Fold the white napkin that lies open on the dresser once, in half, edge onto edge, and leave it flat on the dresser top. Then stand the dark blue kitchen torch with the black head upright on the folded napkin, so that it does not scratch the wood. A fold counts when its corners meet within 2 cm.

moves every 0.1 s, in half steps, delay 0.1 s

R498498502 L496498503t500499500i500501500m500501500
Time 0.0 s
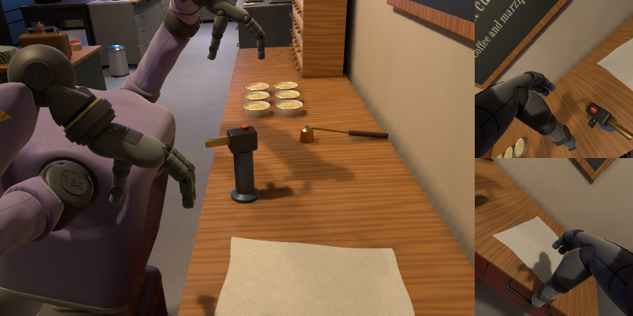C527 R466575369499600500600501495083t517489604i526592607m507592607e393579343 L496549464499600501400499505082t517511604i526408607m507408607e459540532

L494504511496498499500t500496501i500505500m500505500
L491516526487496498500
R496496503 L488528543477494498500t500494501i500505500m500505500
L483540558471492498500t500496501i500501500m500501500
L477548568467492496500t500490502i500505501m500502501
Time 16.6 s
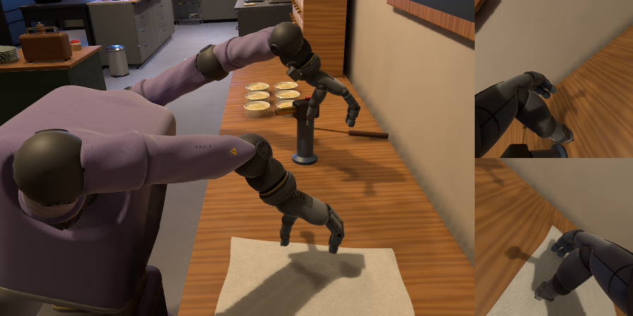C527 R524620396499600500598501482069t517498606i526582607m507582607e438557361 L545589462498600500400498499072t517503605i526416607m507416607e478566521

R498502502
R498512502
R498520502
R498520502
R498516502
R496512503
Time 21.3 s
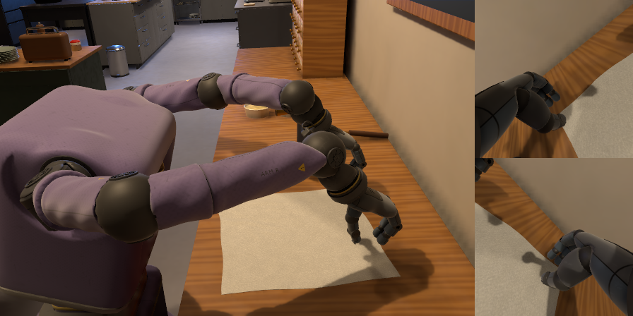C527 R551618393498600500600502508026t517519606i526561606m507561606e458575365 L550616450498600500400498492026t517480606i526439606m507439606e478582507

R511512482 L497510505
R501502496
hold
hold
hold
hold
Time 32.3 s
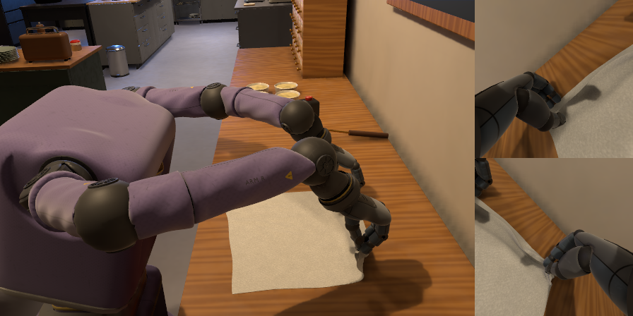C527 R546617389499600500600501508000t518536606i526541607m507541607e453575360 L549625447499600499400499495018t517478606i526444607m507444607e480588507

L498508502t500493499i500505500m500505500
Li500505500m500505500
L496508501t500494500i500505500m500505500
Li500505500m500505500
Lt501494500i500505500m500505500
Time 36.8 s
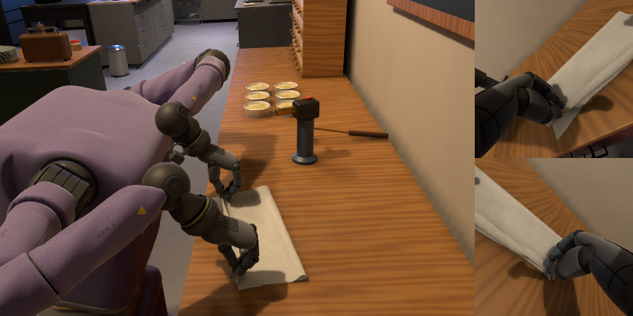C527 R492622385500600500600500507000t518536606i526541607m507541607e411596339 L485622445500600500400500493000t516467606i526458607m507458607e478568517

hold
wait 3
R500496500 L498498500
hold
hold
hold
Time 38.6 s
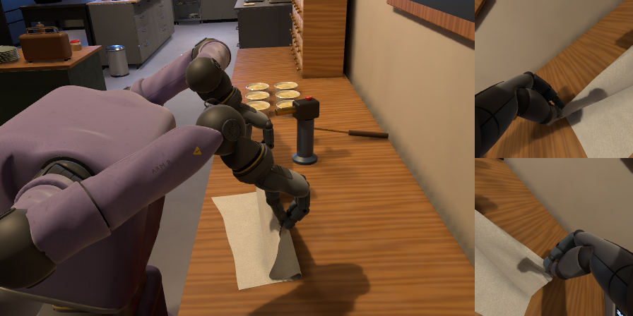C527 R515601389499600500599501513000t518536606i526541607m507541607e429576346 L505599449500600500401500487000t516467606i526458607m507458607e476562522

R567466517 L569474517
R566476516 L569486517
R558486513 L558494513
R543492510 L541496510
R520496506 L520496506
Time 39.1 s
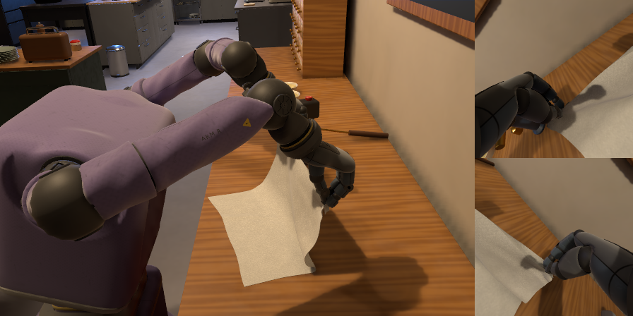C527 R532595393500600500599500514000t518536606i526541607m507541607e443567357 L523594452500600500401500486000t516467606i526458607m507458607e477563522

hold
R498496502
hold
hold
hold
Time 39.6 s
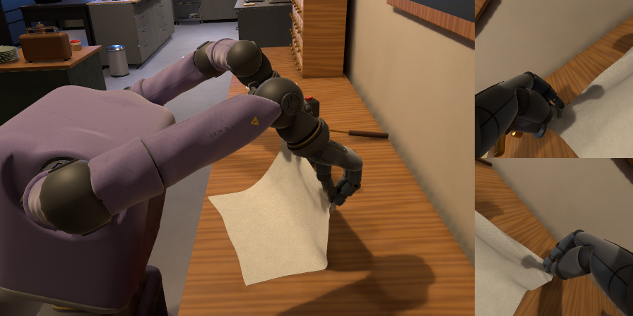C527 R534594393500600500599500514000t518536606i526541607m507541607e445566359 L525594453500600500401500486000t516467606i526458607m507458607e477564521

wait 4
R506492501 L511502502
R516488501 L522504500
R523486502500498500500 L533508500
R525484501 L535506499
R523486502 L531506500
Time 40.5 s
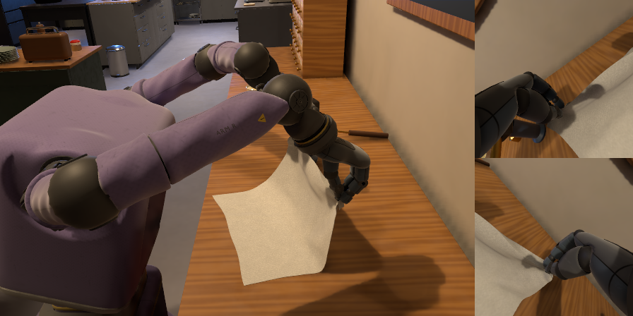C527 R538593393500600500599500514000t518536606i526541607m507541607e447566361 L529595452500600500401500486000t516467606i526458607m507458607e477566519

R517488503500500500500 L522504500
R509492502 L513500502
hold
hold
hold
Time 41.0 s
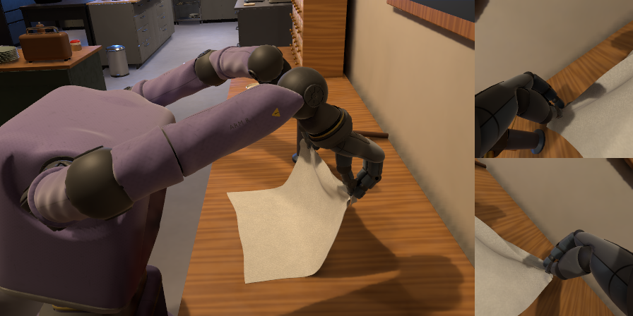C527 R542591393500600500599500515000t518536606i526541607m507541607e451565364 L535597452500600500401500486000t516467606i526458607m507458607e477568516

hold
hold
hold
R480498500 L482500502
R461502498e479512476 L465502501e500492512
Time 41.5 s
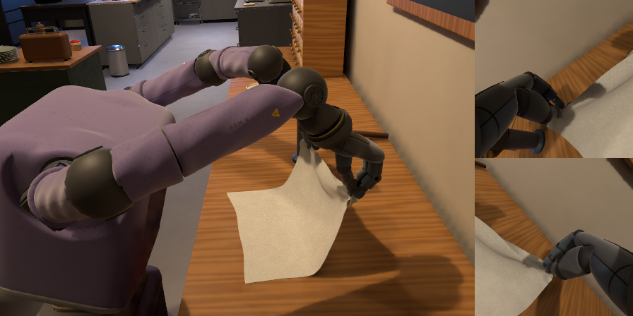C527 R542591393500600500599500515000t518536606i526541607m507541607e451565364 L535597452500600500401500486000t516467606i526458607m507458607e477568516

R444504495500502500500 L449502500e499484516
R436506494 L441504499e502492522
R434510495 L438508498e503496516
R434518495 L438512498e501496514
R438528494 L442520497500502502500
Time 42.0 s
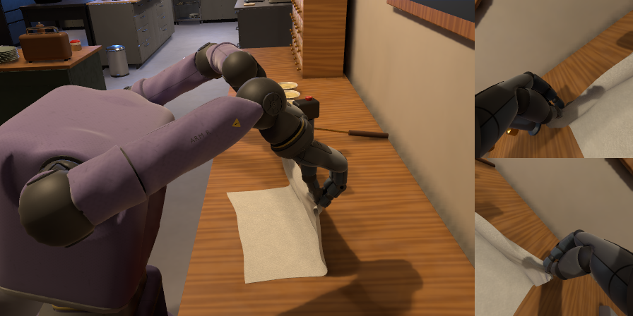C527 R526594391500600500599500514000t518536606i526541607m507541607e440568355 L521599451501600500401501486000t516467606i526458607m507458607e477565521

R442532495 L445526499
R446538496500502500500 L449534498
R451538497 L455534497
R457534498 L461530498500502500500
R467528498 L469524500
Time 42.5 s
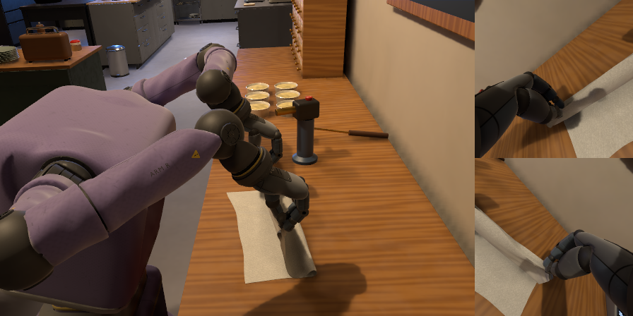C527 R512604389501600500599499513000t518536606i526541607m507541607e428576346 L507608449500600500401500487000t516467606i526458607m507458607e478566523

R480514500 L482514502
R492502502
hold
hold
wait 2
R483502497 L484490499
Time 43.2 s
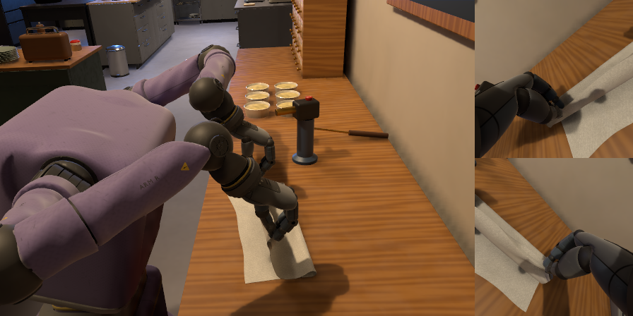C527 R509607389500600500599500513000t518536606i526541607m507541607e425579344 L504611449500600500401500488000t516467606i526458607m507458607e479567523

R470508494 L468486494
R464516493 L458496492e490488490
R465524497 L458512496e494494491
R469530498 L465524499e501506494
R471532500 L469532498
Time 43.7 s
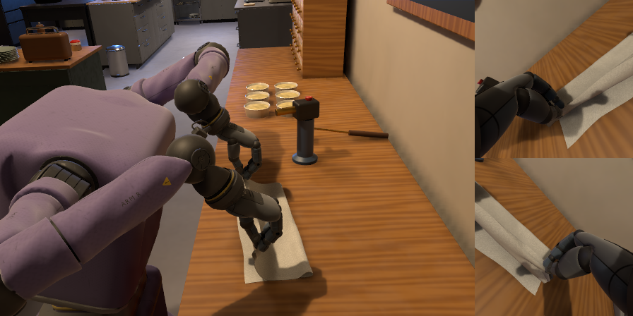C527 R502612387501600500599499513000t518536606i526541607m507541607e420585341 L496611448500600500401500487000t516467606i526458607m507458607e477565521

R475534499 L475538499
R478534500 L480538500
R482532500 L484536501
R486526501 L488528500
R492514502 L494516501
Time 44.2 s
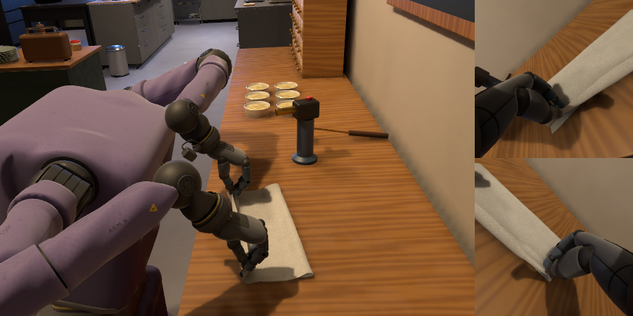C527 R496622387500600500599500513000t518536606i526541607m507541607e414593339 L491622447500600500401500487000t516467606i526458607m507458607e479569519

hold
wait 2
Rt502525487i500485490m500493495 Lt504473488i500514491m500507496
Rt500503498i500505499m500511501 Lt501497499i500493500m500487502
Rt499477501i500525501m500530501 Lt501526501i500471502m500467502
Rt499470501i500534500m500532500 Lt501537500i500461501m500464501
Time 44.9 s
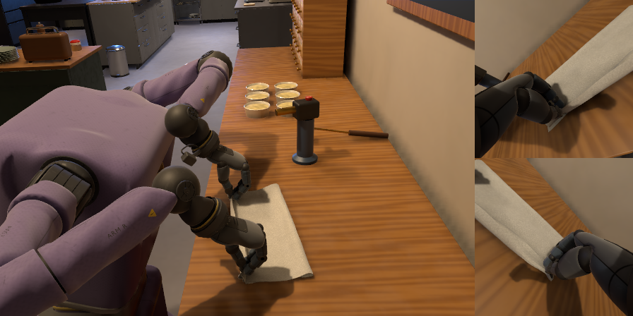C527 R496623387500600501599500513000t518536606i526543607m507543607e413594339 L491623447500600500401500488000t516467606i526456607m507456607e479570519

Rt500470500 Lt500534499i500470499m500473499
Rt500482499i500514499m500514499 Li500484497m500484497
Li500493498m500493498
Lt500502499
hold
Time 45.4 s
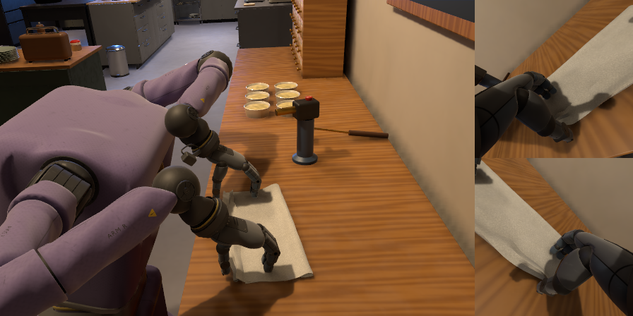C527 R496623387500600500599500513058t517504606i526577607m507577607e413594339 L491623447500600500401500488071t517503606i526417607m507417607e479570519

hold
hold
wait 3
R498486502 L496484503
R502466502 L494462501
R505442495 L492438512494498499500e492470520
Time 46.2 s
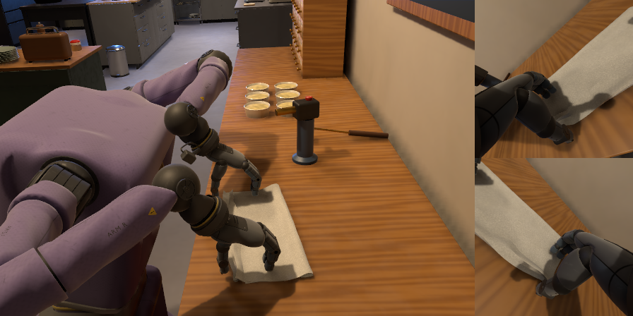C527 R496622387500600500599500513060t517502606i526578607m507578607e413594339 L490621447500600500401500487072t517503605i526416606m507416606e479569519

R511422482 L490420531487496496500e483442546
R513420463 L490422561478494494500e489444580
R513428442 L489440590472492491500e502466612
R514442434 L493458607470492492500e505486631
R512454438 L494466613470492492500
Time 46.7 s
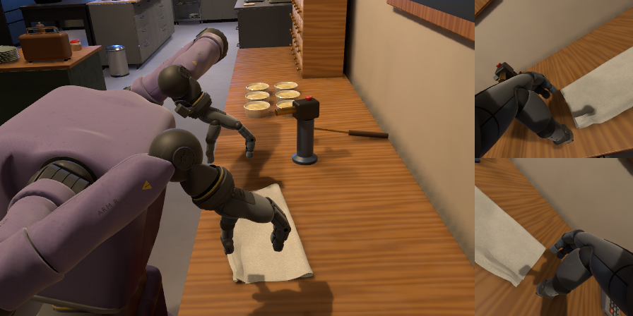C527 R500604377500600501599500513060t517502606i526578607m507578607e415588340 L489604461506598483402503482072t517503605i526416606m507416606e476558535

R510466449 L500470614470490492500
R506472460 L510470612470490492500
R503482475 L522470610470490492500
R500490492 L535474607470490492500
L549476603470492492500
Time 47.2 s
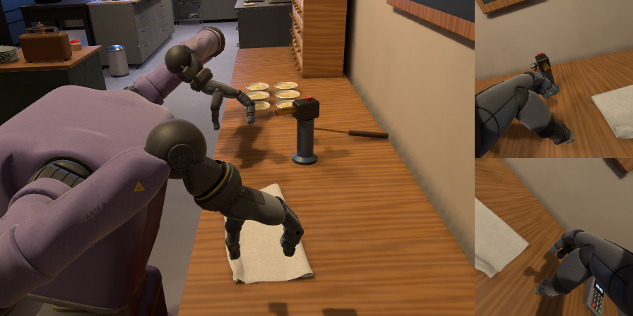C527 R502597365500600501599500513060t517502606i526578607m507578607e416586341 L492596490516588456404504473072t517503605i526416606m507416606e473563574

L560478596470492492500
L568482589471490489500
R496498501 L573482583469490490500
L582488574470490492500
L589498560470490492500
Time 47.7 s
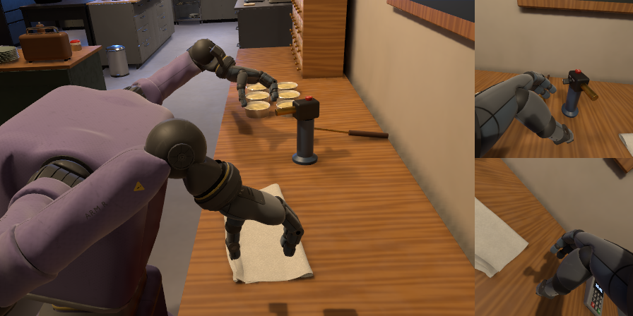C527 R502597365500600500599500513060t517502606i526578607m507578607e416586341 L510591513527571435407503464072t517503605i526416606m507416606e460581602

L583514527472492491500
L564530485474492491500e522530489
L545536459480494494500e538518474
L528530456
L514520469
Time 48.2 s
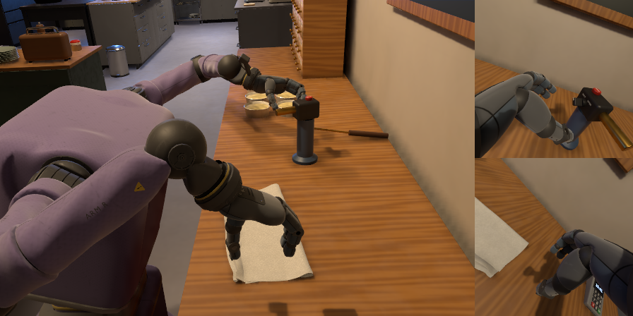C527 R502597365500600500599500513060t517502606i526578607m507578607e416586341 L529597513536553423409500458072t517503605i526416606m507416606e460591605

L503508485
L500500498
hold
hold
L495476507
L492454512
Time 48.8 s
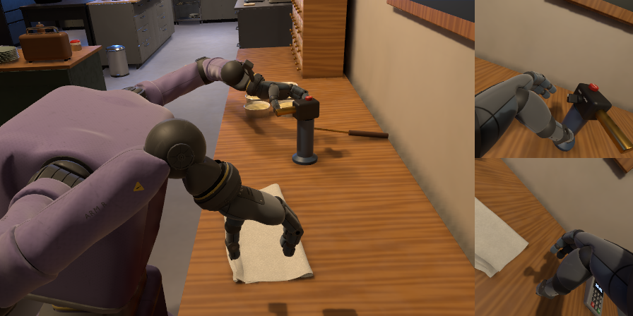C527 R502597365500600500599500513060t517502606i526578607m507578607e416586341 L530599510536553423409500458072t517503605i526416606m507416606e464592601

L490446512
L492452510
L495470507
hold
hold
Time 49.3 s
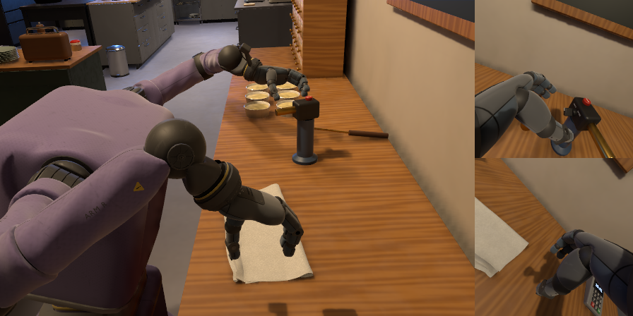C527 R502597365500600500599500513060t517502606i526578607m507578607e416586341 L529589512536553423410500457072t517503605i526416606m507416606e463588602

hold
R493500526499500504500t500510500i500490500m500490500
R486504552500500508500
R479508578498500511500i500496499m500496499e520484506
R472512595498500513500t500501499i500497499m500497499
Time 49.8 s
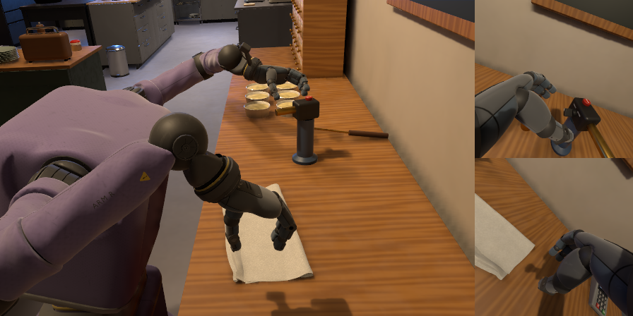C527 R500598372496600500599504513044t517510606i526570607m507570607e417584341 L529589512536553423410500457072t517503605i526416606m507416606e463588602

R469514604499500515500t500498500i500499500m500499500
R470514608499500515500t500503500i500495500m500496500
R471514610497500517500t500502500i500499500m500499500
R470514608497500517500t500506499i500496499m500498499e549448533
R469516610499500516500t500500499i500501500m500501500e555448540
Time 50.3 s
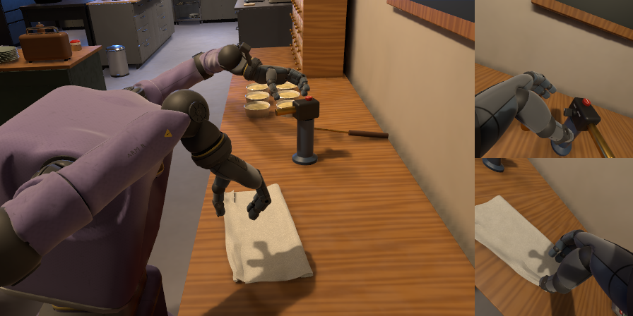C527 R492602401482598497598518512039t517513606i526567606m507567606e424574345 L529589512536553423410500457072t517503605i526416606m507416606e463588602

R468518608499500515500t500499500e556448546
R469522604499500515500
R471530600499500515500
R474540585500500512500
R478544565502500508500
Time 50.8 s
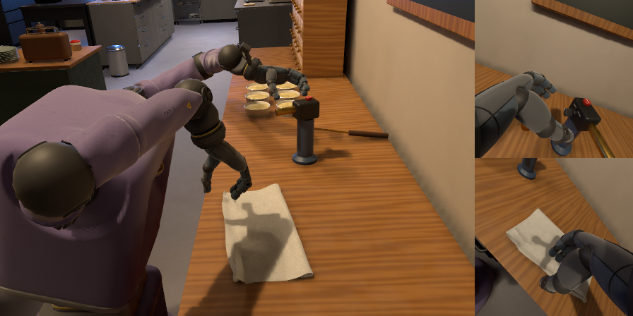C527 R484609428469595495594531512040t517512606i526568606m507568606e438560359 L529589512536553423410500457072t517503605i526416606m507416606e463588602

R482544544501500504500
R487536529500500502500e530504519
R492520514
hold
hold
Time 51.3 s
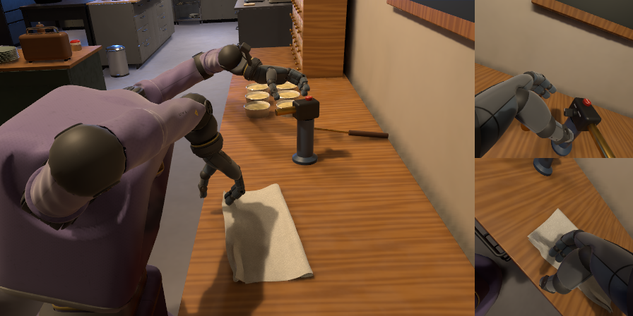C527 R481619437466594496593535512040t517512606i526568606m507568606e447558366 L529589512536553423409500457072t517503605i526416606m507416606e463588602

hold
hold
hold
R500498498
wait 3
R498502498
R498510498
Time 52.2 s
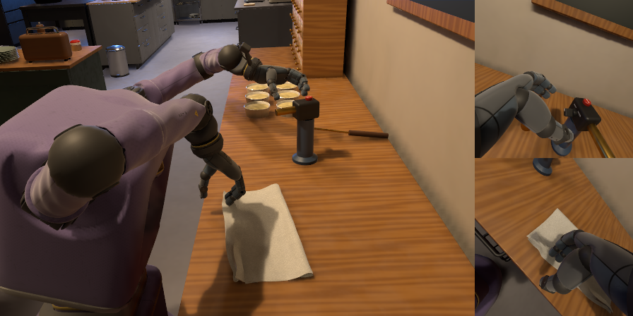C527 R481619437466594496593534512040t517512606i526568606m507568606e446558366 L529589512536553423410500457072t517503605i526416606m507416606e463588602

R498516500
R498516500
R498514500
R498510500
hold
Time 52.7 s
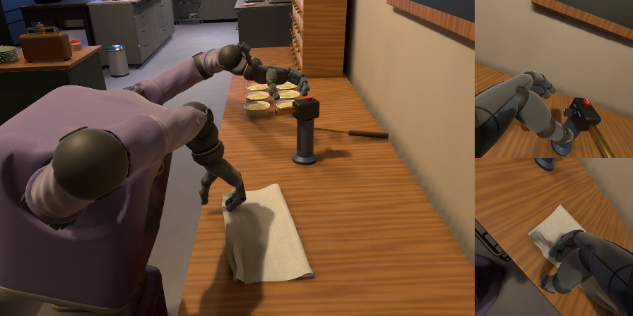C527 R481623437466594496593534512040t517512606i526568606m507568606e448559366 L529589512536553423409500457072t517503605i526416606m507416606e463588602

hold
R496502499
R494500499
R490500500
R485500499i500502501m500502501
R484502499
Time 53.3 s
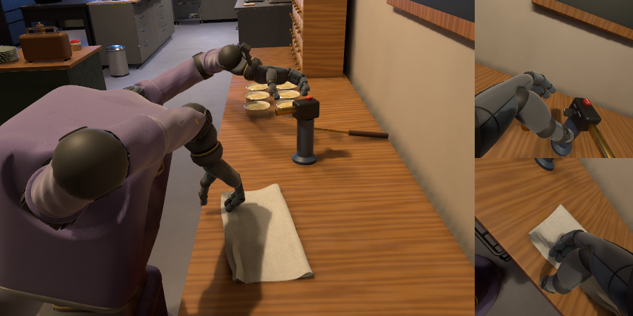C527 R481623437466594496593534512039t517512606i526567606m507567606e447559366 L529589512536553423409500457072t517503605i526416606m507416606e463588602

R485502499
R485502499i500501500m500501500
hold
hold
hold
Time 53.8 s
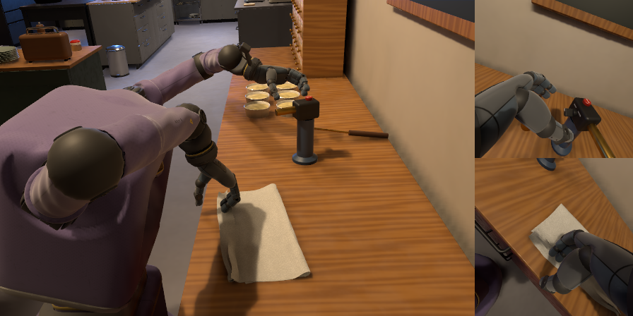C527 R478623437467594496593534512040t517512606i526568606m507568606e446559365 L529589512536553423409500457072t517503605i526416606m507416606e463588602

R496478499
R499454496
R506430480
R514422458i500499500m500499500e468506474
R523440428501500494500e463528456
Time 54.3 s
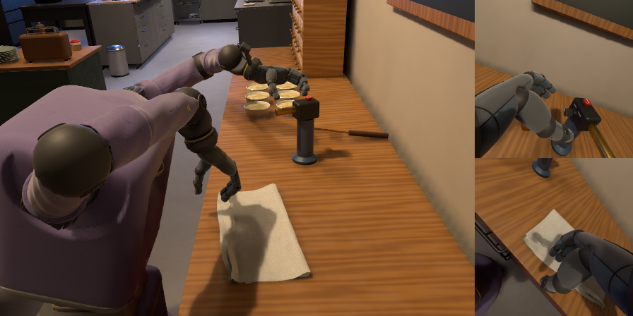C527 R479612434466594496593534512041t517512606i526569607m507569607e443557364 L529589512536553423409500457072t517503605i526416606m507416606e463588602

R529466407502500489500e456546443
R530480394502500487500
R530486394501500485500 L498502498
R532484394501500484500 L501516494
R531484396501500484500 L501532485
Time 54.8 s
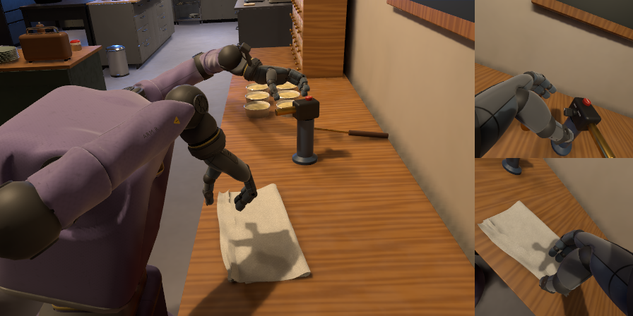C527 R488605408476597498596524512040t517512606i526568607m507568607e430568350 L529589512536553423410500457072t517503605i526416606m507416606e463588602

R531484396501500484500 L504544481
R531486396499500486500 L506546476e518516486
R530486394501500485500 L509544472e523516481
R531484398501500485500 L512538465e528516476
R530486402501500485500 L517536460e533516469
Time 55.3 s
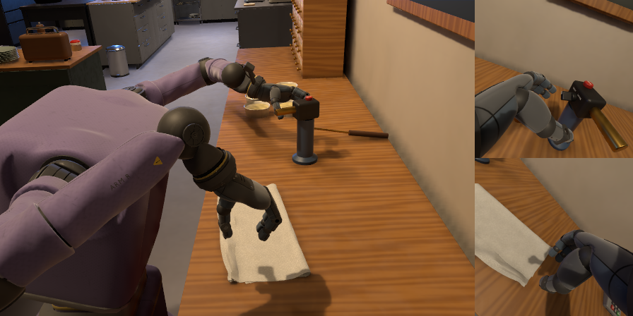C527 R497602380490599500599510513040t517512606i526568607m507568607e419582342 L531601506536553423409500458072t517503605i526416606m507416606e467592599

R524486414499500486500 L517528460
R519488429500500488500 L514522467
R514490448500500492500 L511516475
R507494474 L506506489
R501496494 L500500498
